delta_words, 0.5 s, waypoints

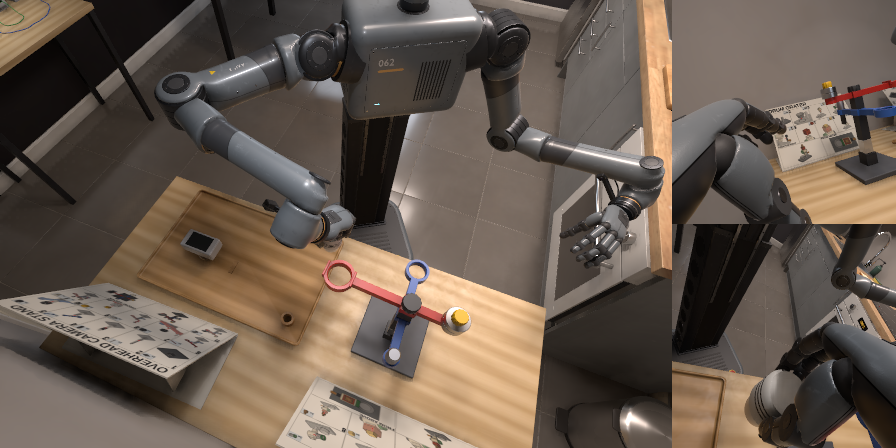R -5 736 404, -1 100 2, 74 0 68, 46, tips 17 14 124, 26 77 125, 6 77 125, -14 43 56. L 587 768 401, -70 67 -26, 30 60 74, 96, tips 17 13 122, 29 -106 123, 6 -107 125, -18 -107 121. Base. Camera 976, 1 86 51, 100 -1 0

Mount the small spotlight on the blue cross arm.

R right 189 up 43 near 72 ccw 10 close 15t503530493i499486498m500485496r500500500 L right 0 tipaway 0 B500500500
